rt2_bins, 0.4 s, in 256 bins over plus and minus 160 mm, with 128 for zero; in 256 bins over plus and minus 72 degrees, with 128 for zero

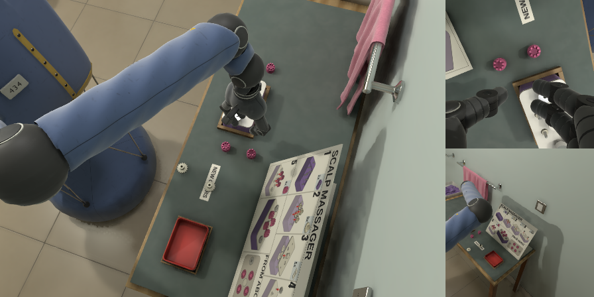R 722 177 124, -1 0 -100, -97 23 1, 32, tips 0 -28 177, 15 27 178, -15 27 178. Camera 942 -239 1114, -23 30 -93, 87 48 -5

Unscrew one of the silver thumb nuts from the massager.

0 111 143 129 128 128 101 201 128 128 128 128 128 128 128 128 128
